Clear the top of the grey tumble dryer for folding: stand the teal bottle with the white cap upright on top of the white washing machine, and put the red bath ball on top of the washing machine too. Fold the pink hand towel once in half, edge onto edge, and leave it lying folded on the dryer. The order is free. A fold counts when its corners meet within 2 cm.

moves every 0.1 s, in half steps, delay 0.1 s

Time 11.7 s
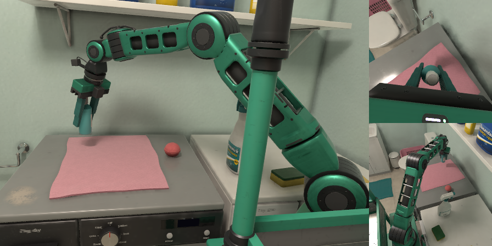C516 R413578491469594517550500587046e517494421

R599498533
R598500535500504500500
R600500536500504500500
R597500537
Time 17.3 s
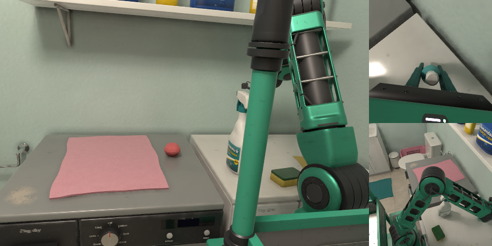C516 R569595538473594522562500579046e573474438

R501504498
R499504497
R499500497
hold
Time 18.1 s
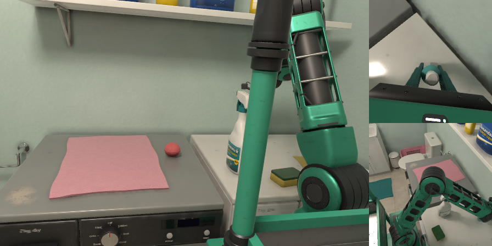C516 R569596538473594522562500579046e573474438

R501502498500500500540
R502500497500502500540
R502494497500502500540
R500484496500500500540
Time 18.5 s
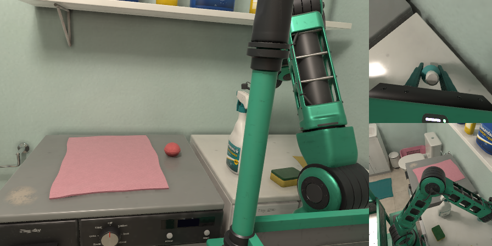C516 R569596538473594521563500578063e573474438

R500468496
R502454497
R502434497
R500422496500500500505
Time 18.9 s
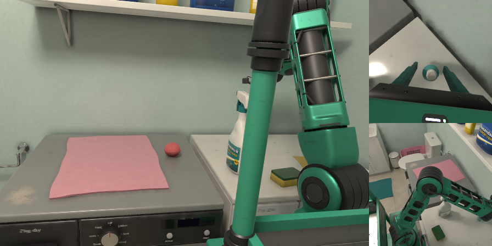C516 R569588538473594521562500578086e575472435

R500416493
R501416491
R501426491
R499436495
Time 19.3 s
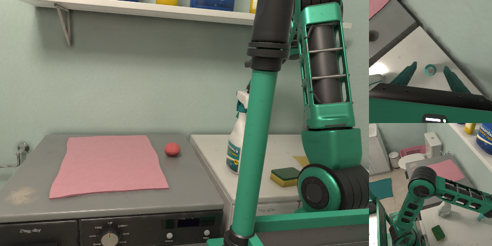C516 R569571537473594521562500578091e579468427

R498462496
R499488497500500500505
hold
hold
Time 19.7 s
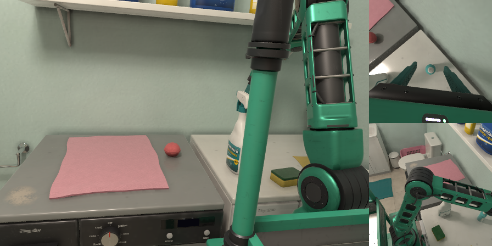C516 R569564536473594521562500578091e580467425

hold
R499500497500500500497
hold
hold
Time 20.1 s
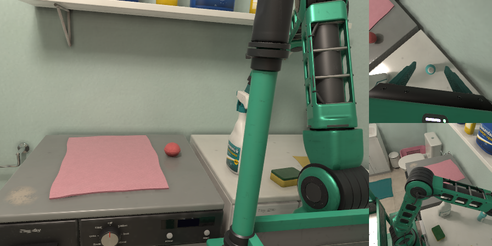C516 R569564536473594521562500578096e580467425

R491500495500500500507
R482500491
R467502489499498497500
R454502487498496496500
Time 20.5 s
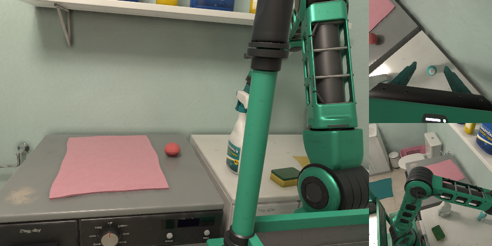C516 R566564536473594521562501578093e580467424

R440504483497496493500
R429502479497496493503
R417504471497496493500
R412506468495496492500e455514520
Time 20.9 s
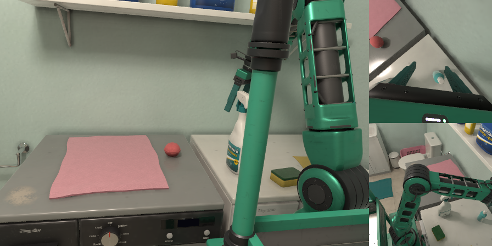C516 R553565532476596518560500580096e577466422

R407506465495494492500e452516522
R408506466495494492500e452518525
R406504462495494492500
R407506461495494492506
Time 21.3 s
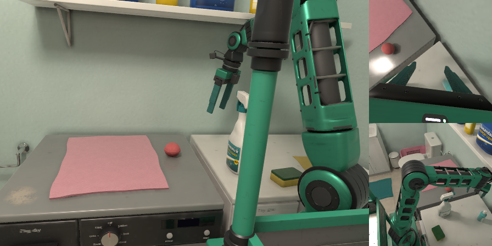C516 R534566526481597513557500582096e570467419

R412508452495494492500
R419512445493494491504
R426516437493494491500
R427522431494494490500
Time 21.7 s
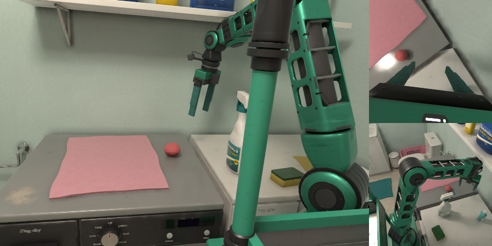C516 R516568516487599508553500585101e564467417

R432524427494494490500
R436530427494494490500
R444538427493494491500
R449548430493494491500
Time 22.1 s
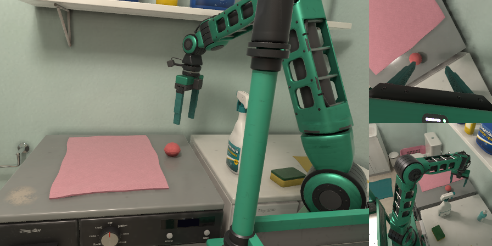C516 R502574501494600504550500587100e558468413

R459560436495498492500
R467572446497500493500
R482578464498500496500e443530524
R493578480499500497500
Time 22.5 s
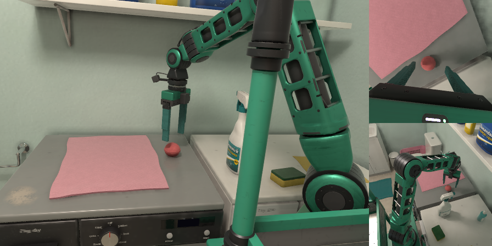C516 R494587489499600500548500588100e551470412

R499566490
R500554496
R503538499
R503526499
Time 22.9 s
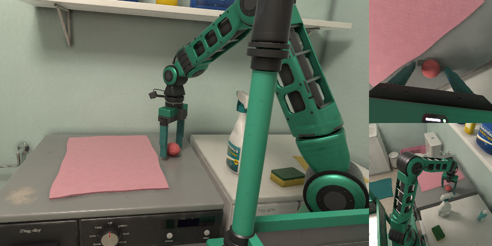C516 R494600487500600500548500588100e545473414

hold
R499504497
hold
R499500497500498500496
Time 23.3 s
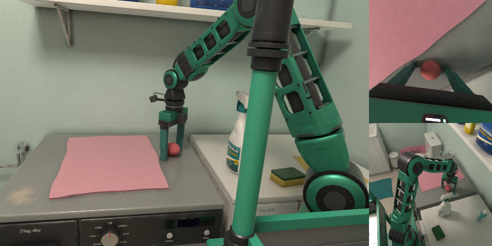C516 R494603487500600500548500588100e543474415

hold
R501500498500500500500
hold
R501500498500500500496
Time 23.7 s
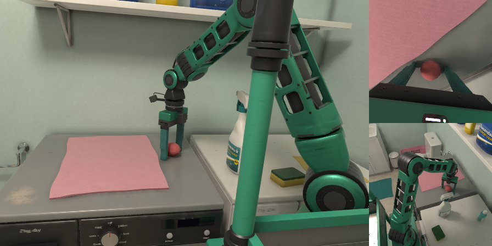C516 R494603487500600500548500588096e543474415

hold
R499500497500500500496
hold
R499500497500500500496
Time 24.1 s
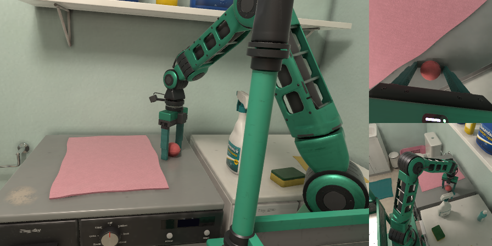C516 R494603487500600500548500588088e543474415

hold
R501500498500500500496
hold
R502500497500500500496
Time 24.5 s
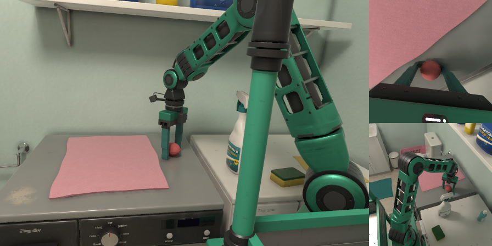C516 R494603487500600499548501588080e543474415

hold
R499500497502500501496
hold
R501500498500500500496
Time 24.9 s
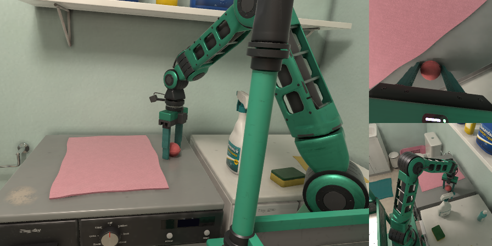C516 R494603487499600500548500588072e543474415

hold
R499500497501500498496
hold
R499502497500500500496
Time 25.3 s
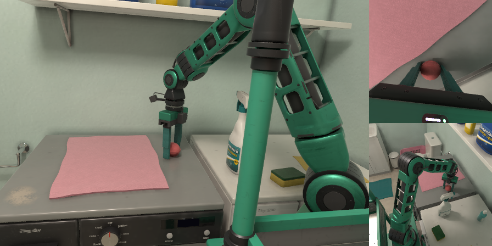C516 R494603487500600500548500588064e543474415

hold
R501502498500500500496
hold
hold
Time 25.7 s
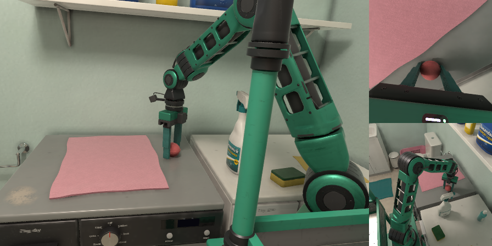C516 R494603487500600500548500588061e543474415

hold
R501492498
R503482499
R504464505
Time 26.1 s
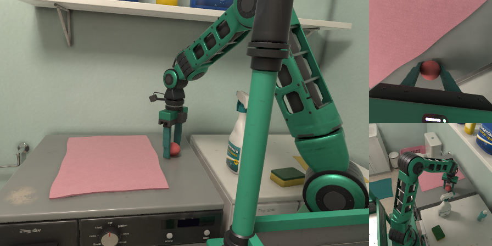C516 R494602487500600500548500588061e543474415

R507456511
R523454528
R541464545
R555478556
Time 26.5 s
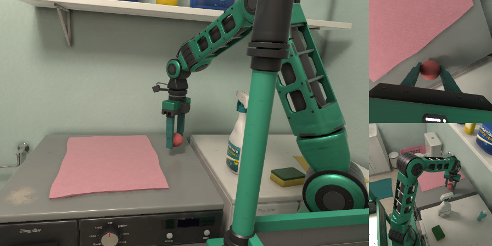C516 R497593492500600500548500588061e547472414

R563486559
R571492556
R574494556
R577498551
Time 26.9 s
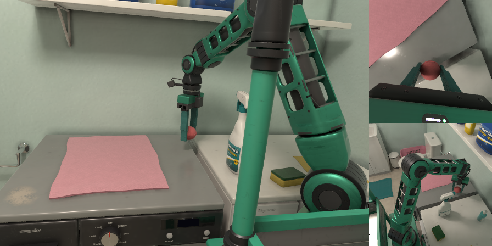C516 R511590505500600499548501588061e550472419

R581500544
R585504537
R589510534e497520547
R585516530
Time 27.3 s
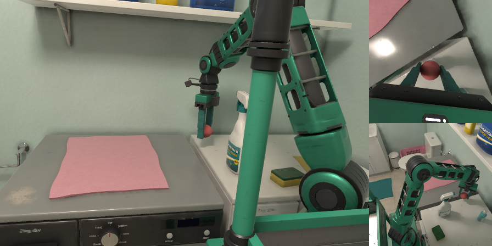C516 R528591514500600499548501588061e554473424

R572520524
R556528519
R536534510
R519532504
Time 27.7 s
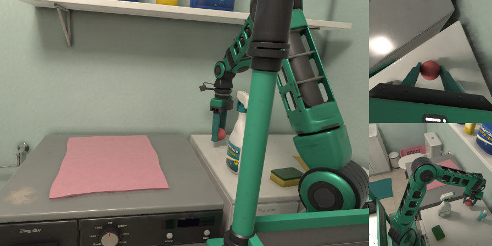C516 R542596520500600499548501588061e555474429

R509524501
hold
hold
hold
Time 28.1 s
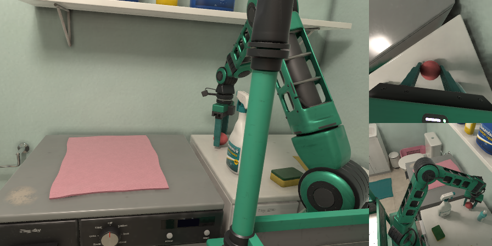C516 R543600521500600500548500588061e554476432

hold
R501500498
R499504497
R499506497
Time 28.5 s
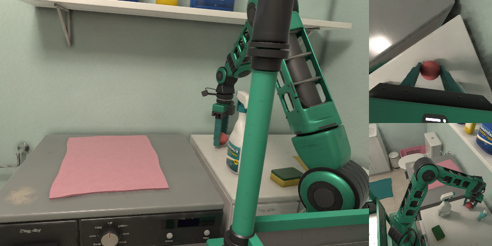C516 R543600521500600500548500588061e554476432

R502504497
R502504497
R502504497
R501504498
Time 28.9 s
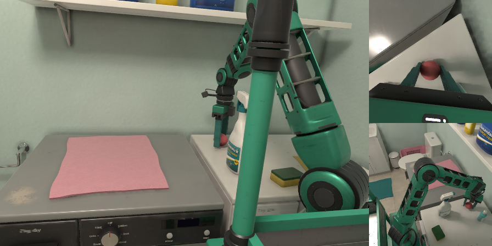C516 R543602521500600500548500588061e554476432

R501504498
R499504497
R500504496
R500504496
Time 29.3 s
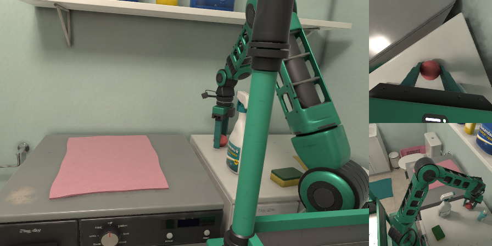C516 R543603521500600500548500588061e553477432

R502500497
R499500497
R499500497
hold
hold
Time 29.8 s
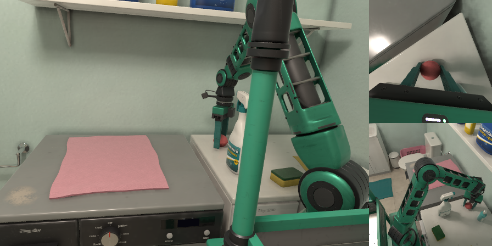C516 R543603520500600500548500588061e553477432

hold
R499500497502500501525
hold
R499494497
R501482498
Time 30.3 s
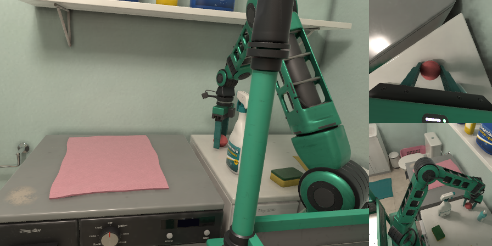C516 R543603520499600500548500588072e554476432

R501464498
R499450497
R496436495
R491428495
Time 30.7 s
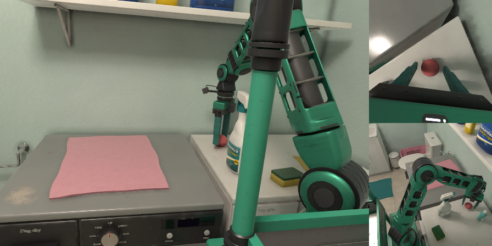C516 R543596520499600500548500588086e556474429

R477432488
R460442481
R453458477
R458470477
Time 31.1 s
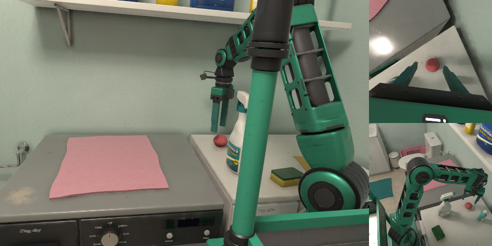C516 R539582519499600500548500588086e560471424

R469484482
R479492485
R491496492
hold
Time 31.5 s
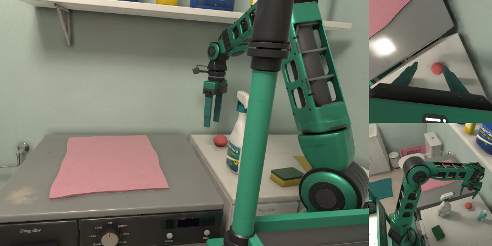C516 R532578515500600500548500588086e560470421

hold
hold
R493500496500498500503
R484502495500496500497
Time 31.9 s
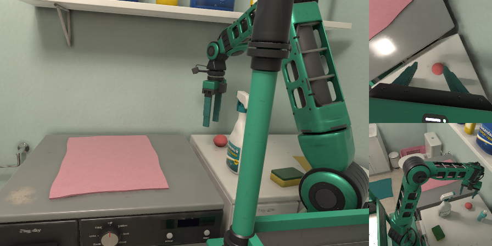C516 R531577515500600500548500588086e560470421

R470502496502494501500
R455502497502490501496
R437504497501486503496
R425506497501482503496
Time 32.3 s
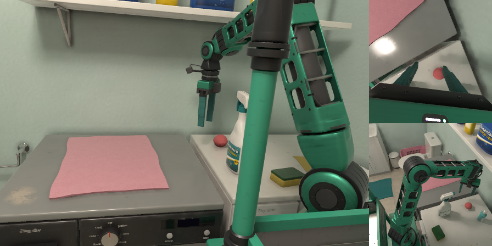C516 R524578515499600500542500591082e558470421

R415506498502480504500
R408508498502478504500
R402510500501478505496
R407510500501478505500
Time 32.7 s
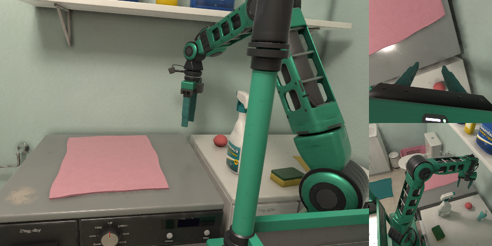C516 R505579515497600501528500596073e552474425

R409510499501478505496
R408512498501478505500
R407514500501478505496
R407514500502478504500
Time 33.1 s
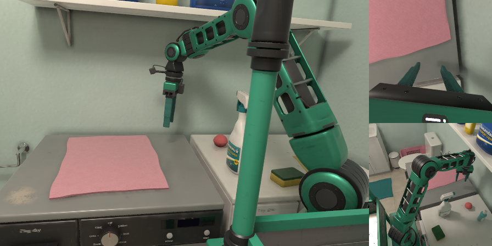C516 R486581515493600500513501599065e545479431

R407514503502478504496
R407512503501480505500
R409512504500482504496
R407512503501484503500
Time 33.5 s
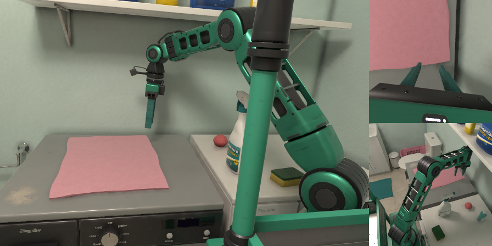C516 R466584516491600500497500600057e536488437

R409516504501484503496
R407516503501484503500
R406522505501484503500
R411522505500482504496
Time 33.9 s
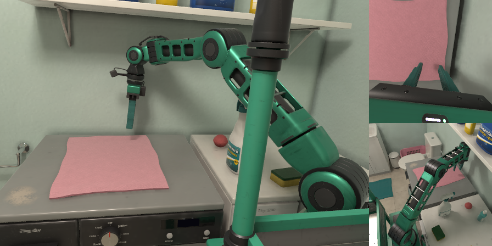C516 R446587517490600498485500599053e528501447

R421528507500482504500
R432534508501484503500
R453536505501490503500
R470540503
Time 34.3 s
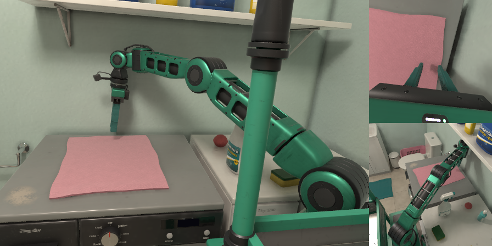C516 R430592520489599497474500597049e518521457

R486534501
R493524496500500500503
R500510496
R503506495
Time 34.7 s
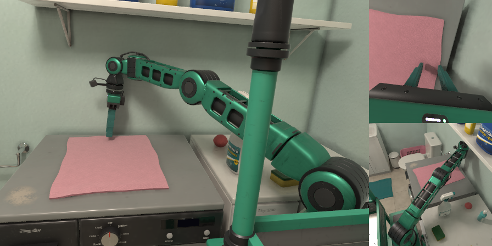C516 R426598521489599496473501596049e514531459

R504502493502500501496
hold
hold
R506500494501500498506
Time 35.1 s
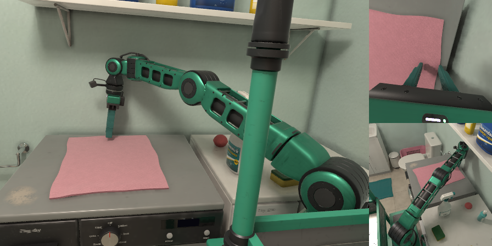C516 R426599521488599496473500596052e514532459

hold
hold
hold
R505504491
hold
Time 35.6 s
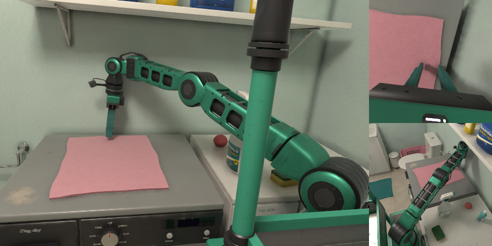C516 R426598521489599496473500596048e514533459

hold
hold
R507504492
R505508491e499536518
R506510490e497536517
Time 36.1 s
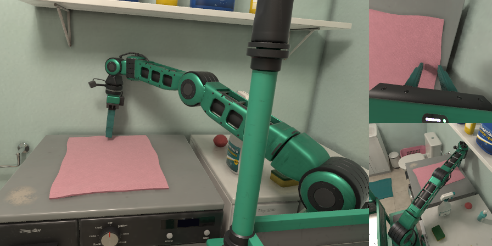C516 R426599521489599496473500596048e514532459

R506512490
R506512490
R502512492
R504510493
